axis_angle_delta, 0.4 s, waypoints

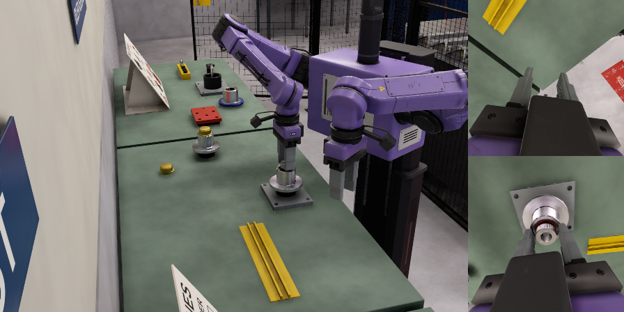R 343 -30 115, 0 0 -100, 37 93 0, 42. L 469 289 212, 0 0 -100, -98 -18 0, 42. Base. Camera 1215 911 766, -53 -73 -44, -80 60 -4

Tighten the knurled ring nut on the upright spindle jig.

right position: 0.0 0.0 0.0; rotation: 0.00 0.00 1.00 57.5
left position: 0.0 0.0 0.0
base: 0.0 0.0 0.0
